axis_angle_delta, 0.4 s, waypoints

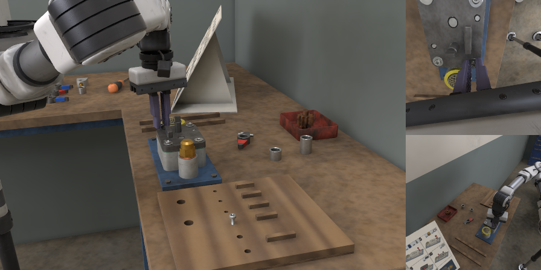R 511 50 80, 0 0 -100, -97 -25 0, 10. Base. Camera 400 -822 383, 21 91 -36, 97 -24 -3

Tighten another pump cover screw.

position: 0.0 0.0 -0.2; rotation: -0.01 0.12 0.99 0.6; gripper: 2.5
base: 0.0 0.0 0.0
